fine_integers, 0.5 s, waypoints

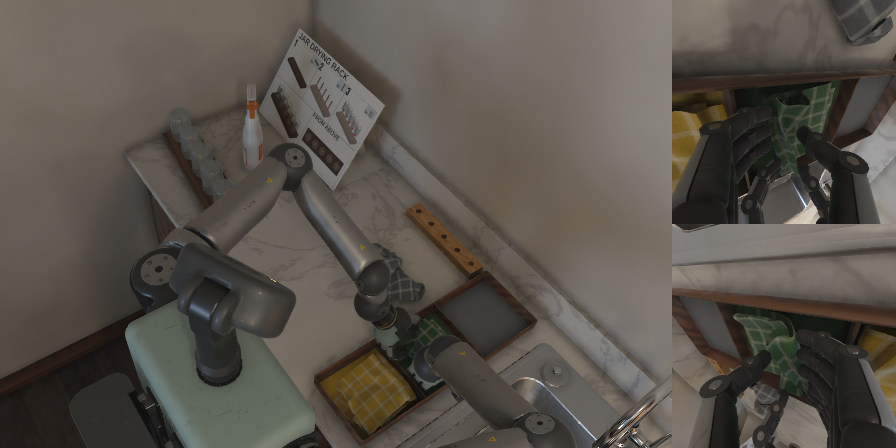R 566 -49 963, 45 24 -86, -88 0 -47, 28, tips 0 -24 145, 23 22 147, 0 22 146, -23 22 147. L 550 38 961, 45 -15 -88, 89 0 46, 28, tips 0 24 145, 23 -22 147, 0 -22 147, -23 -22 147. Base. Camera -133 -447 2320, 42 49 -76, 81 -58 8
56567,-4871,96345,-19091,18009,-2366,2800,0,-2367,14488,2303,2183,14685,0,2203,14649,-2303,2222,14668,54988,3753,96063,19332,18566,3138,2800,0,2360,14466,2303,-2211,14692,0,-2211,14657,-2303,-2220,14677,0,0,0

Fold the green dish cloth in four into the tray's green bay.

52266,-4938,100750,-19137,18040,-2424,2834,0,-2468,14480,2303,2205,14685,0,2226,14652,-2303,2254,14671,51174,3838,100875,19366,18575,3219,2842,0,2429,14482,2303,-2223,14686,0,-2223,14651,-2303,-2224,14696,2,4,-3
